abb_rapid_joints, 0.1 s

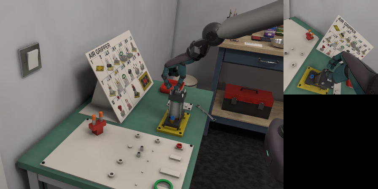R joints -33 6 -39 113 5 26 -1, 510 -17 168, -1 1 -100, 99 -13 -1, 13, tips 15 33 125, 24 61 125, 6 61 125, -10 40 66, -22 39 59. Torso joints 634. Base. Camera 344 881 588, 27 -85 -46, -94 -33 6
MoveAbsJ [-33.0,6.2,-38.6,113.2,5.1,25.8,-0.5], vmax, fine, tool0;
g_MoveTo 13.5;
Set_thumb [15.0,32.6,124.5];
Set_index [23.5,61.0,125.3];
Set_middle [6.0,61.2,124.9];
Set_ring [-9.7,39.9,65.8];
Set_little [-21.6,38.9,59.4];
Set_torso [634.0];
Set_base [0.0,0.0,0.0];

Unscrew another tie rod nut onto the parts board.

MoveAbsJ [-52.3,10.0,-53.7,113.0,-17.6,28.9,41.2], vmax, fine, tool0;
Set_thumb [15.6,33.1,124.3];
Set_middle [6.0,60.7,125.2];
Set_ring [-9.8,39.8,65.8];
Set_little [-21.5,38.9,59.5];
